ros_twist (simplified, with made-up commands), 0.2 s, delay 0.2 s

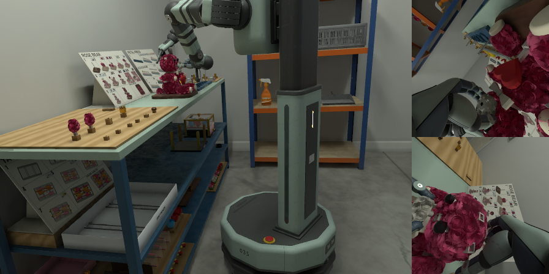R 687 3 970, 24 -4 -97, 18 98 1, 60, tips 12 -10 103, 13 88 104, 5 36 63, -8 34 55. L 583 -15 945, 90 43 0, -43 90 -1, 34, tips 12 -15 104, 20 -62 105, 5 -61 105, -8 -36 47. Base. Camera -654 1120 1026, 66 -69 -28, -73 -68 -7

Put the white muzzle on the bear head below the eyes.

right_twist: {linear: {x: 0.000, y: 0.000, z: 0.000}, angular: {x: 0.00, y: 0.00, z: 0.00}}
right_gripper: {position: 0.060}
right_thumb: {thumb_x: 0.000, thumb_y: 0.000, thumb_z: 0.000}
right_index: {index_x: 0.000, index_y: 0.000, index_z: 0.000}
right_middle: {middle_x: 0.000, middle_y: 0.000, middle_z: 0.000}
right_ring: {ring_x: 0.000, ring_y: 0.000, ring_z: 0.000}
left_twist: {linear: {x: 0.007, y: 0.001, z: -0.004}, angular: {x: 0.00, y: 0.00, z: 0.00}}
left_gripper: {position: 0.019}
left_thumb: {thumb_x: 0.000, thumb_y: 0.000, thumb_z: 0.000}
left_index: {index_x: 0.000, index_y: 0.000, index_z: 0.000}
left_middle: {middle_x: 0.000, middle_y: 0.000, middle_z: 0.000}
left_ring: {ring_x: 0.000, ring_y: 0.000, ring_z: 0.000}
cmd_vel: {linear: {x: 0.000, y: 0.000}, angular: {z: 0.00}}
